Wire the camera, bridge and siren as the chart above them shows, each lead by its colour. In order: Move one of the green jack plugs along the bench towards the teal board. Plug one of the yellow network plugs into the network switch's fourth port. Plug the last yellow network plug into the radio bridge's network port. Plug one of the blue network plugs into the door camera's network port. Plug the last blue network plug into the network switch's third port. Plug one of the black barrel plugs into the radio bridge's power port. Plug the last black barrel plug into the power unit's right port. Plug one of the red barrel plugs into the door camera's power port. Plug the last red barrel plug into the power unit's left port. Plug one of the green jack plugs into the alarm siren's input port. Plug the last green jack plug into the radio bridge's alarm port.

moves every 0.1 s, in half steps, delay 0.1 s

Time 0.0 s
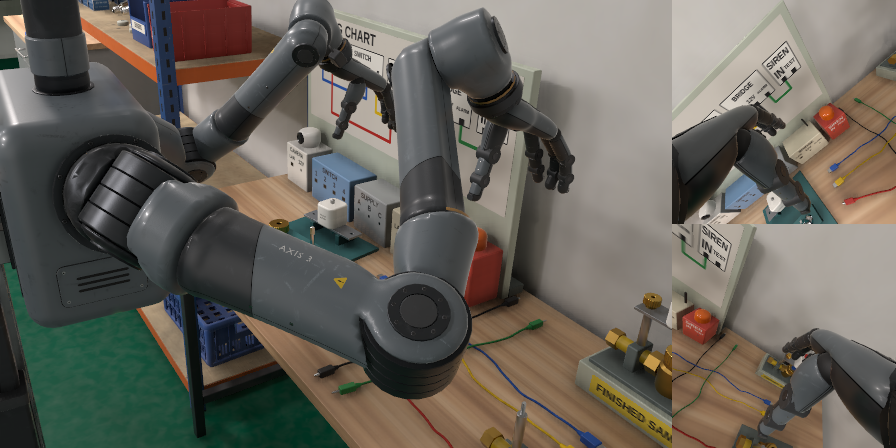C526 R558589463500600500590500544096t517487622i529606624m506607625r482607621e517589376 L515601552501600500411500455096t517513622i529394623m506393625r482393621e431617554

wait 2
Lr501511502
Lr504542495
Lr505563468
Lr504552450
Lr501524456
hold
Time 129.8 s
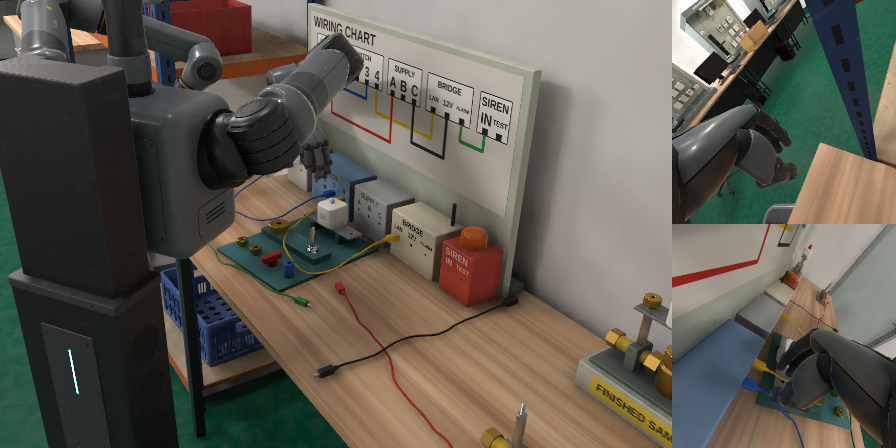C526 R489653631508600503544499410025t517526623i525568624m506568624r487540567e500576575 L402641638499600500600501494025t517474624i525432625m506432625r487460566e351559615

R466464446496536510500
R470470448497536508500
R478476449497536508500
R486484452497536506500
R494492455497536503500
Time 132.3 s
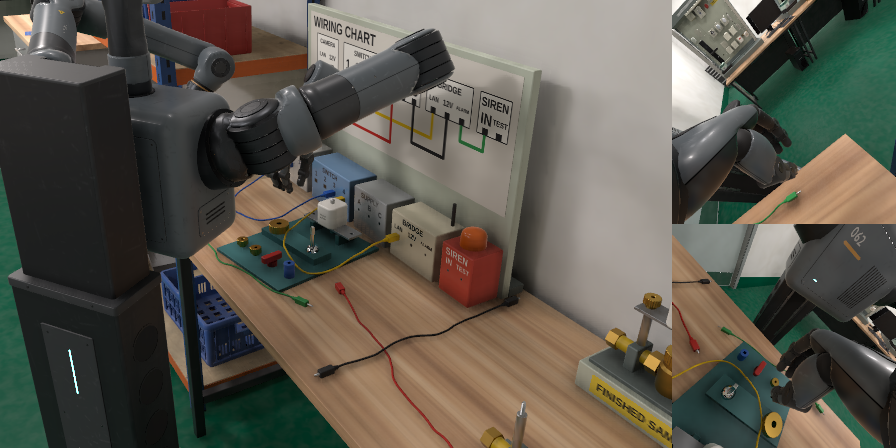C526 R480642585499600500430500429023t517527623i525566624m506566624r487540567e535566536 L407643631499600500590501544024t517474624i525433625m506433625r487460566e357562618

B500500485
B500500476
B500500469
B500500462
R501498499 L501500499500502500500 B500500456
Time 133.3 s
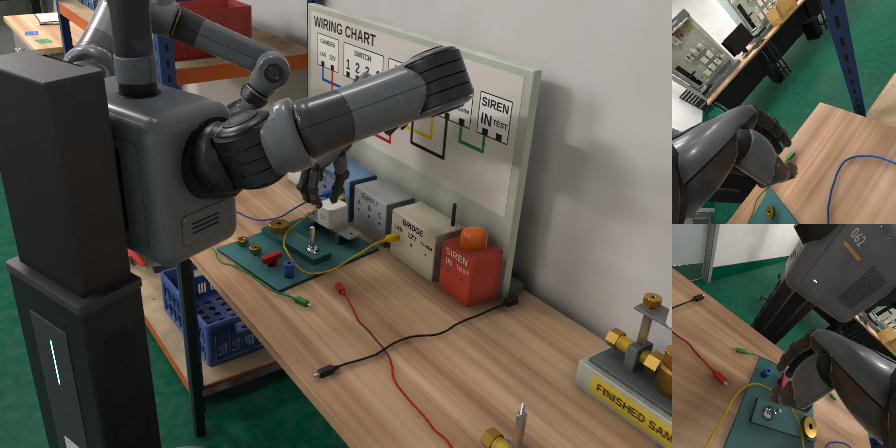C526 R498642563500600500413500451023t517527623i525566624m506566624r487540567e538566504 L442642628499600500599501516024t517474624i525433625m506433625r487460566e386562629

B500500425
L500500497 B500500421
B500500419
B500500417
B500500417
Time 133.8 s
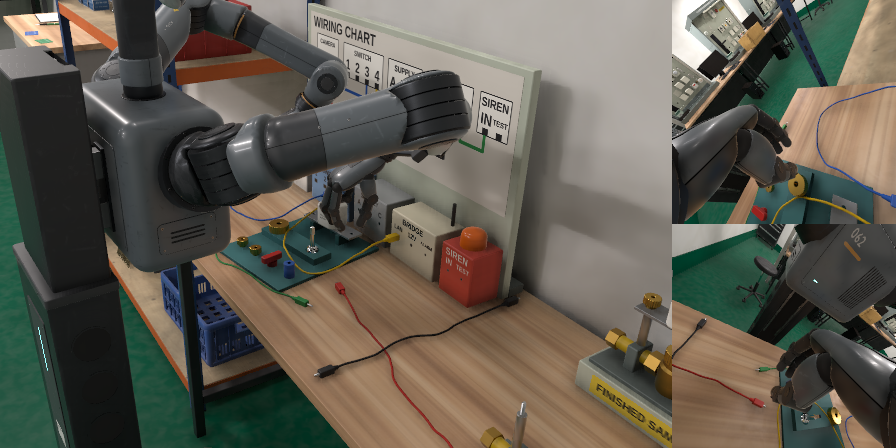C526 R509642537500600500402500478023t517527623i525566624m506566624r487540567e531566469 L475643615499600500599501487024t517474624i525433625m506433625r487460566e421562632

B500500416
B500500416
B500500417
B500500419
B500500422
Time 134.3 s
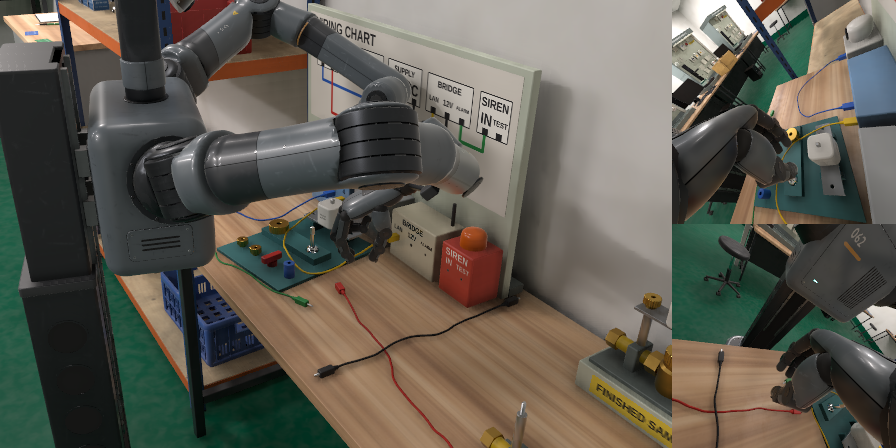C526 R513642506500600501400500510023t517527623i525566624m506566624r487540567e512566435 L504643591499600501590501457024t517474624i525433625m506433625r487460566e458562623

R500500500 B500500425
B500500429
B500500433
B500500438
B500500444
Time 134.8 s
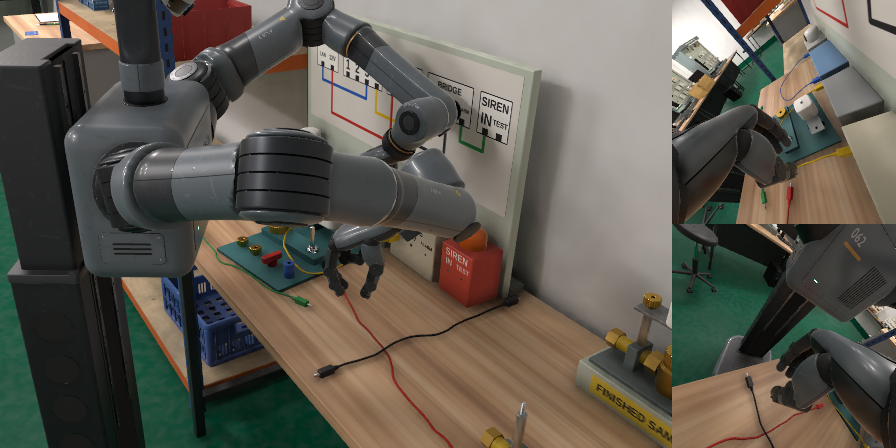C526 R508642479500600501407500536023t517527623i525566624m506566624r487540567e487566410 L522643563500600501575501434024t517474624i525433625m506433625r487460566e488562607

B500500451
L500500503 B500500457
R500500503 B500500464
B500500471
L499500501 B500500478
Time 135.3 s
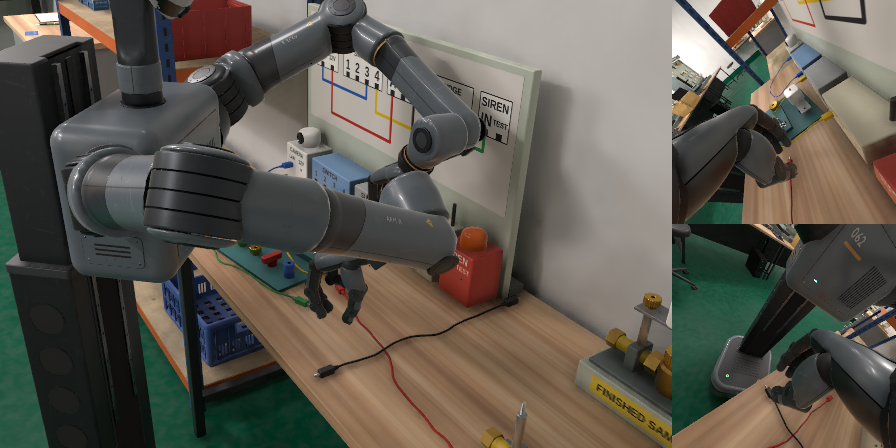C526 R501642464500600501414500551023t517527623i525566624m506566624r487540567e468566399 L529643544500600501563501423024t517474624i525433625m506433625r487460566e504562592

B500500485
R500498503 L500500503
L500500503
hold
hold
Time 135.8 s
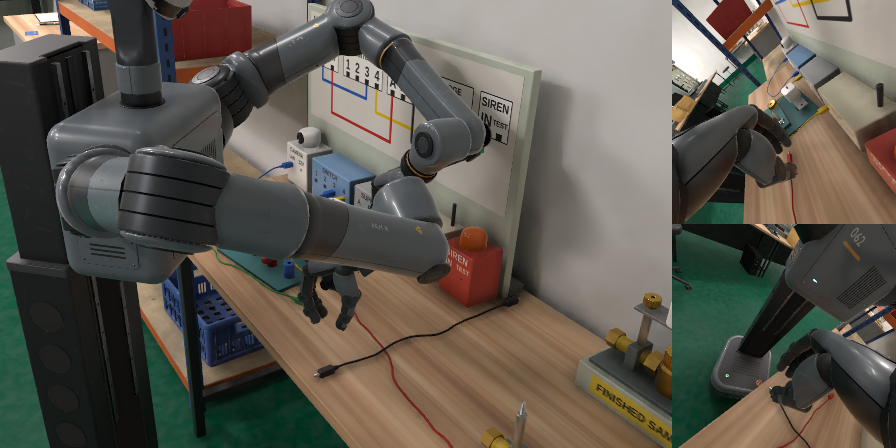C526 R499642461500600501416500555023t517527623i525566624m506566624r487540567e462566396 L530643541500600501560501420024t517474624i525433625m506433625r487460566e507562588

hold
hold
R499508507500506500500 L506504494
R499516518499512501500 L511512486500498500500
R496530530499520501500 L521520473
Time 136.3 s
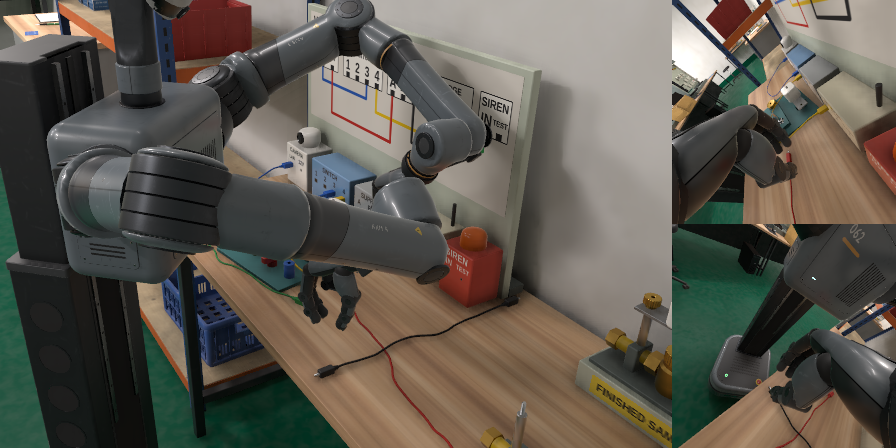C526 R499643462500600500418500557023t517527623i525566624m506566624r487540567e463567397 L531643540500600501561501421024t517474624i525433625m506433625r487460566e507562587

R496542538499530501500 L530524462500498500500
R496550544497536503500 L533528453500496500500
R500552545497536503500 L535530451
R500554542499530501500 L537532452499496499500
R498556538500524500500 L535534453499496499500
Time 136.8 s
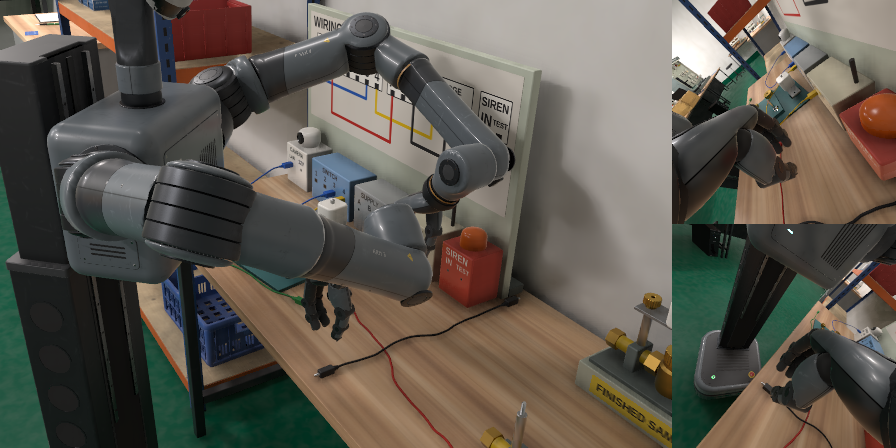C526 R499655473497600498437500578023t517527623i525566624m506566624r487540567e468571398 L540651528499600501563502422024t517474624i525433625m506433625r487460566e514568575

R499558530500516500500 L533534453499496499500
R501558518 L533532453499496499500
R501548510 L533532453499496499500
R499532507 L533530451
R497514503 L528528452500498497500
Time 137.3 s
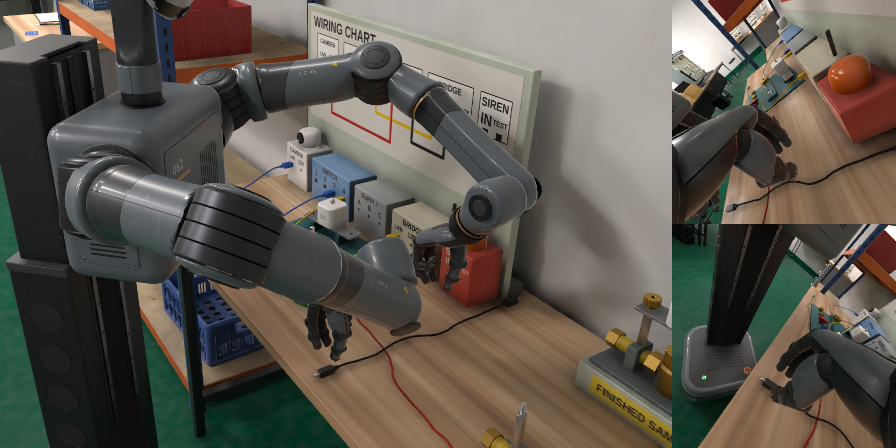C526 R499670479496600497445500583023t517527623i525566624m506566624r487540567e474578402 L549660516499600501566501425024t517474624i525433625m506433625r487460566e519578560

L526524455500496497500
L520520469
L513514482
L507508493
hold
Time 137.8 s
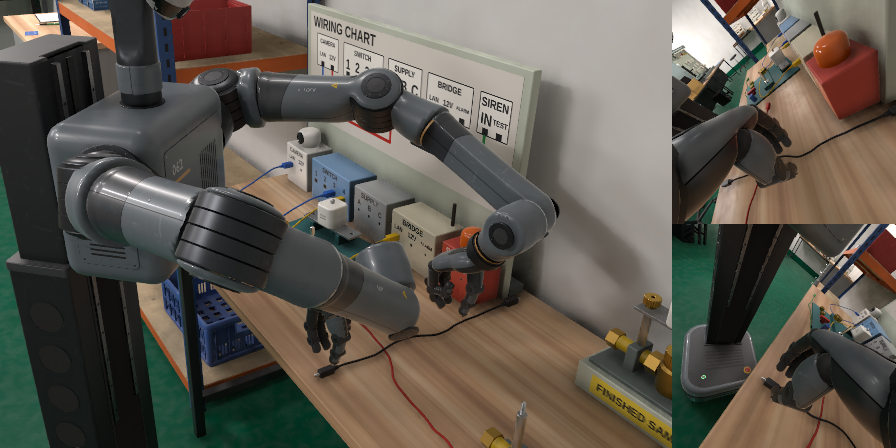C526 R498671479497600498445500583023t517527623i525566624m506566624r487540567e474579402 L554665506500600501568501426024t517474624i525433625m506433625r487460566e519587547

R500500500
hold
R500502500
R500510506500502500500
R501522510500504500500e508508506
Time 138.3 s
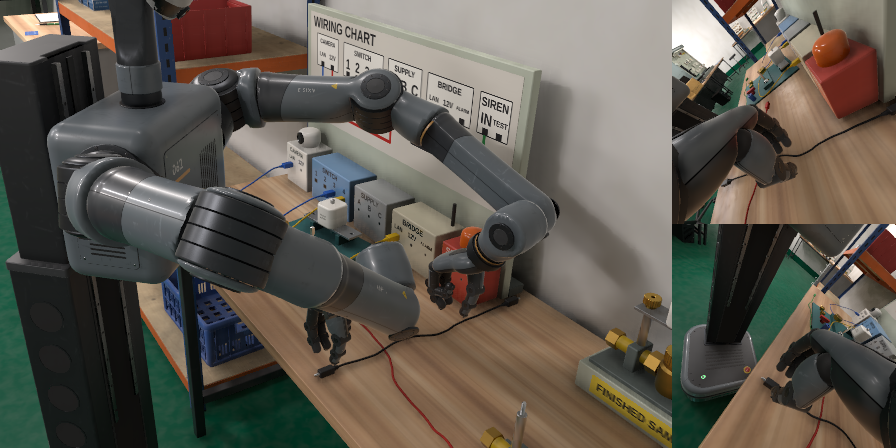C526 R499671479497600498445500583023t517527623i525566624m506566624r487540567e474579402 L554665506500600501568500426024t517474624i525433625m506433625r487460566e519587547

R499532510500506500500e511512509
R497536508
R499532504
R501526501
R501518501
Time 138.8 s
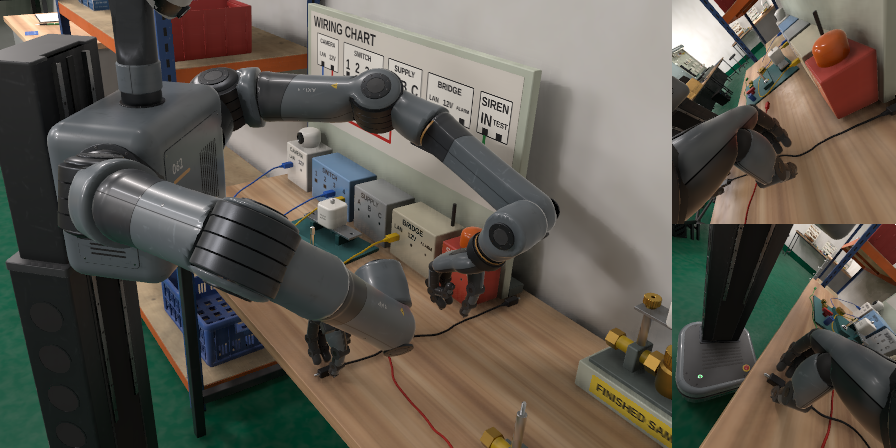C526 R499679481497600498447500585023t517527623i525566624m506566624r487540567e477583404 L554665506500600501568500426024t517474624i525433625m506433625r487460566e519587547

R501512501
hold
hold
Rt499502500i500498500m500498500
Rt500504500i500496500m500496500
hold
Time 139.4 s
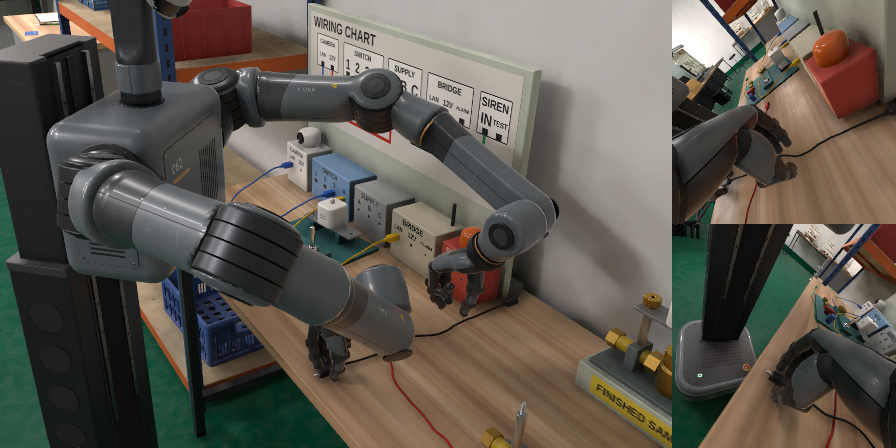C526 R499681481497600498447500585023t517527623i525566624m506566624r487540567e478585405 L554665506500600501568500426024t517474624i525433625m506433625r487460566e519587547

R500502500t499504500i500496500m500496501
R499498499t499505500i500496500m500496501
R497488497503500500500i500496500m500496500 L500500500
R494474494t500505500i500495500m500495500
R490456484503496497500t501500500i500495500m500494500
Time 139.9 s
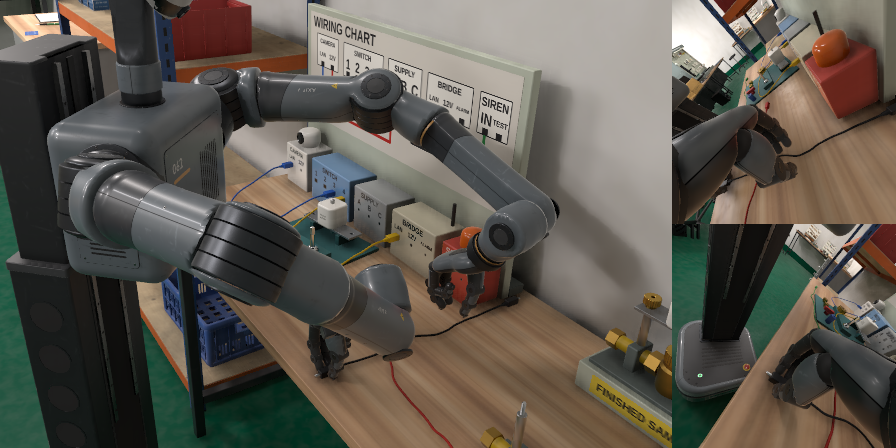C526 R499680481497600498447500585012t516532624i525560625m506560625r487540567e477585404 L554666507500600501568500426024t517474624i525433625m506433625r487460566e519587547

R486446475501494496500t501505498i500498499m500498499
R482448465501494496500t502516494i500495497m500495496r500500498
R478456455503492497500t502526490i499491495m500492494r500500497
R472466446501490499500t503526490i499488495m500489494r500500497
R468472442500488500500t503524491r500500497
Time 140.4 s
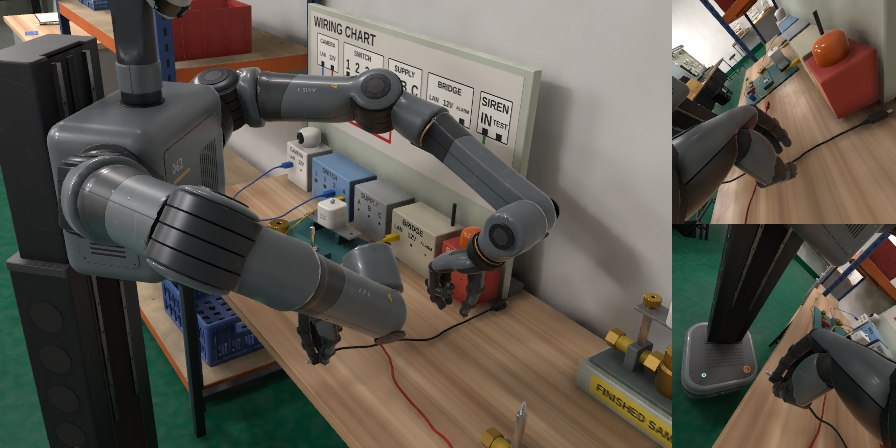C526 R495668473501600501443500582008t517534623i525559624m506558624r487540565e467577396 L554665506500600501568500426024t517474624i525433625m506433625r487460566e519587547

R470474442499488501500t503523491r500500497
R473472445500488503500r500500497
R472472443500488503500r500500497
R473474442499488501500
R473476445499488501500r500501497
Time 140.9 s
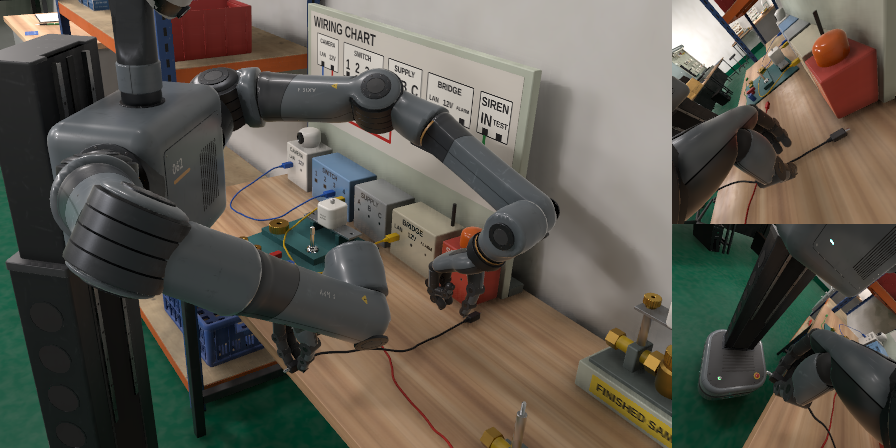C526 R486660458501600501435499576007t517535623i525559624m506558624r487541560e451573388 L554665506500600501568500426024t517474624i525433625m506433625r487460566e519587547

R475480452499490501500
R480484466499492501500
R489490480r500501499e482490499
R496496490
hold
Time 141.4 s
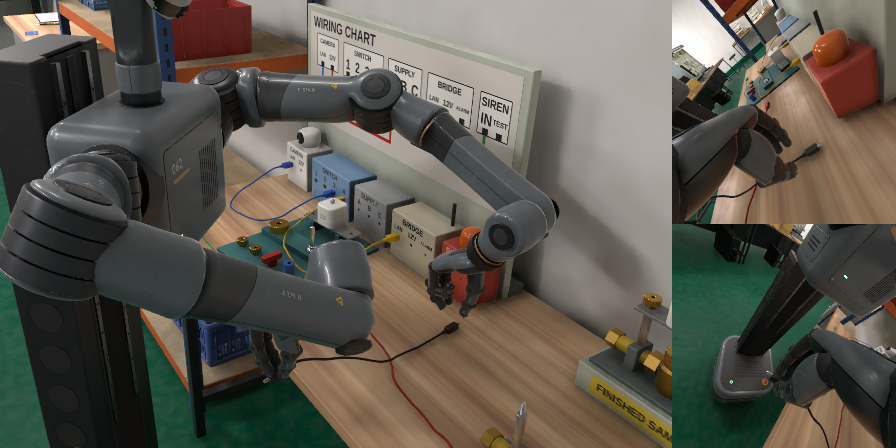C526 R481655447500600501429500570007t517535623i525559624m506558624r487542557e440570385 L554665506500600501568500426024t517474624i525433625m506433625r487460566e519587547

hold
hold
L500510508
L497522517501502499500
L496532524503502497500
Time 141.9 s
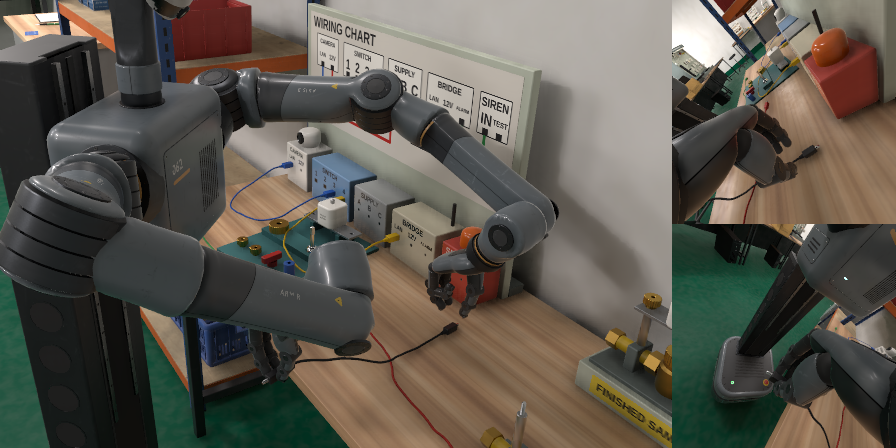C526 R480655446500600501429499570007t517535623i525559624m506558624r487542557e440570385 L554667508500600501567500426024t517474624i525433625m506433625r487460566e519587547

L497536525503502497500
L499540524503504497500
L497542520
L499538510501502499500
L500532503
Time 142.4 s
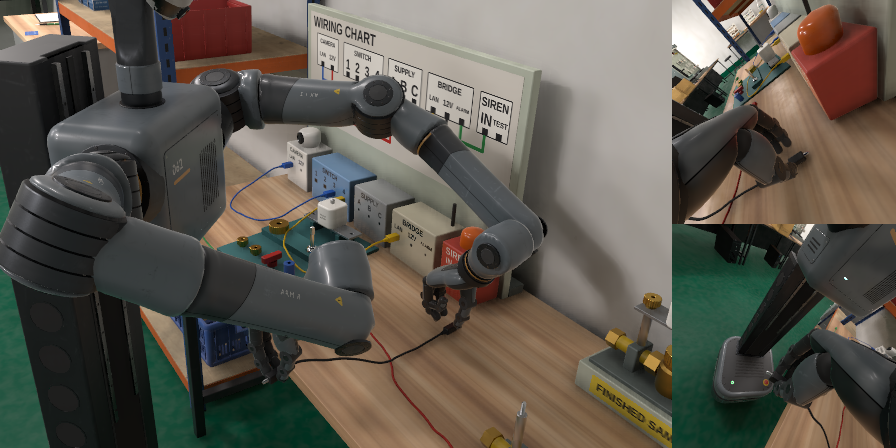C526 R480655446500600501429499570007t517535623i525559624m506558624r487542557e440570385 L554678514503600503566501424024t517474624i525433625m506433625r487460566e519590550

L501522499
L501514499
L501506501
hold
hold
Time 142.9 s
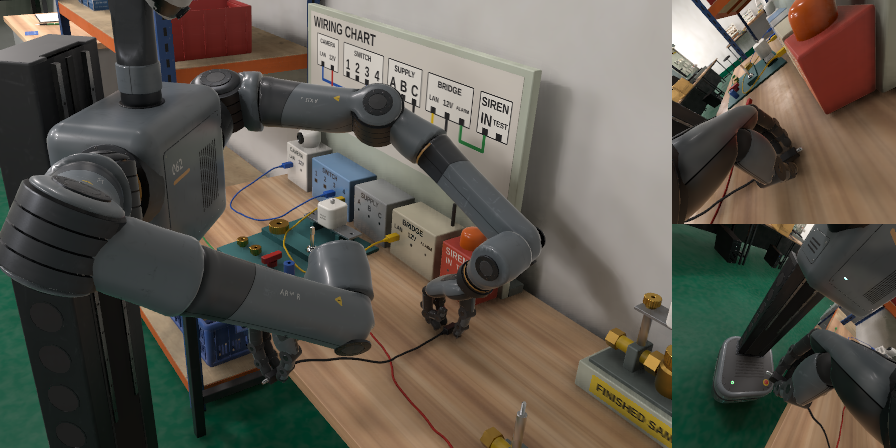C526 R480655446500600501429500570007t517535623i525559624m506558624r487542557e440570385 L554682513503600503565501424024t517474624i525433625m506434624r487460566e519594549

Lt500497500i500503500m500503500
Lt500495500i499505500m500505500
Lt500494500i499505500
L499500501t501494500i499506500m500505500
R500498500500498500500 L499496501t501493500i499506500m500505500
R503494497500496500500 L497484500t500494500i499506500m500505500
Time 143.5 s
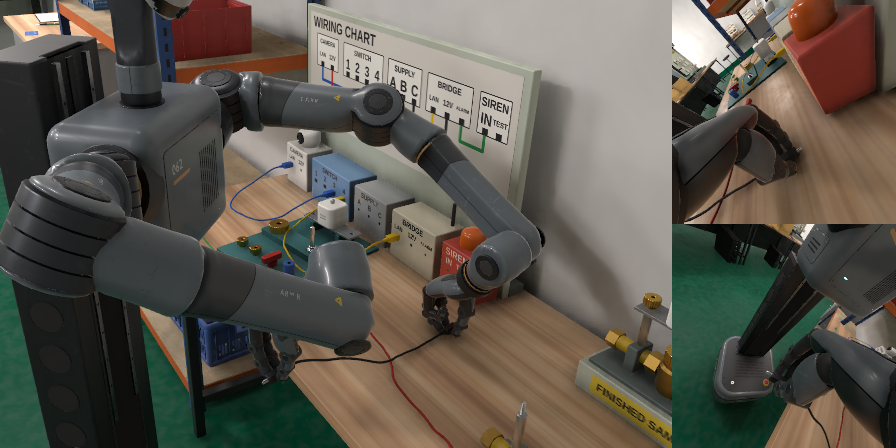C526 R480655446500600501429499570007t517535623i525559624m506558624r487542557e440570385 L554682513503600503565500424014t516470624i525439625m506439624r487460566e519594549

R506492494500492500500 L492470497499504501500t500499500i500503500m500503500
R506486489500484500500 L483450491497508503500t501489496i500505498m500504498r500500499e500454508
R506480483500478500500 L476434487499512504500t502479492i499509496m500508496r500500497e497444508
R509476480500474500500 L470426487499516504500t503472488i499513494m500511493
R510472479500472500500 L466428489499518504500r500500497
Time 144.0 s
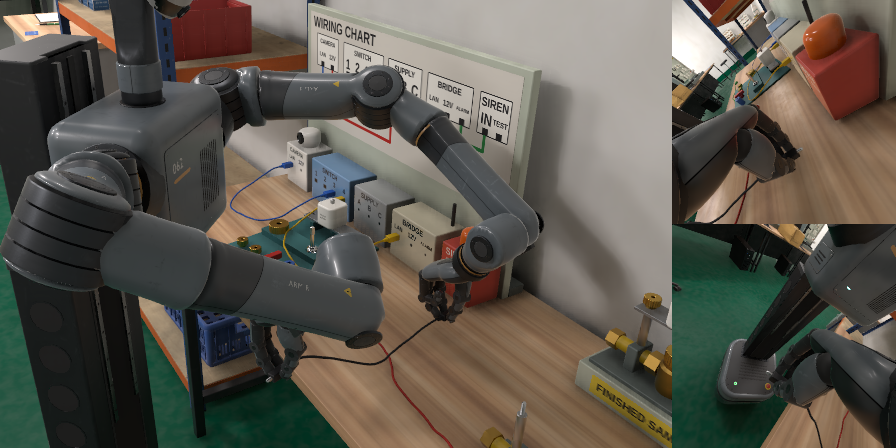C526 R482652444500600501421499561007t517535623i525559624m506558624r487542557e441569386 L551671512502600502561501421008t517466624i524442625m506442625r487460565e519585551

R510472479499470499500 L460430489500522503500t504474490i499515495m500512494r500500497
R510474476499470499500 L452436489500526503500t504475490m500513494r500500497
R511474475500470500500 L445442490499530501500i499515494r500500497
R513472473499468501500 L441444491499532501500
R513470473499468501500 L441446491501532501500r500499497
